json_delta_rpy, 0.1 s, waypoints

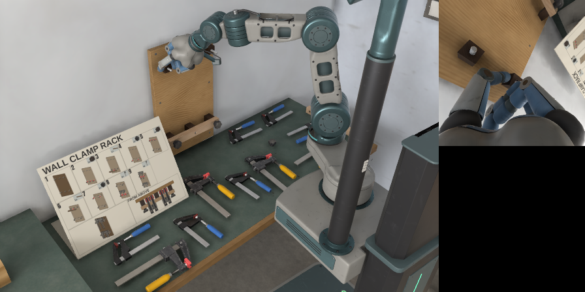R 652 237 423, 69 23 -68, -22 97 11, 25, tips 0 -17 158, -23 0 95, 0 27 162, 16 0 124. Base. Camera -533 855 1119, 65 -45 -61, -57 -82 0

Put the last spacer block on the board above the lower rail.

{"arm": {"position": {"x": 5.6, "y": 1.0, "z": 0.0}, "rotation": {"roll": -0.3, "pitch": 0.3, "yaw": 0.0}, "grip": 0.06, "thumb": {"thumb_x": 0.0, "thumb_y": 1.4, "thumb_z": -0.4}, "index": {"index_x": -0.2, "index_y": 0.0, "index_z": 3.0}, "middle": {"middle_x": 0.0, "middle_y": -2.2, "middle_z": -1.0}, "ring": {"ring_x": 3.8, "ring_y": 0.0, "ring_z": -4.8}}}
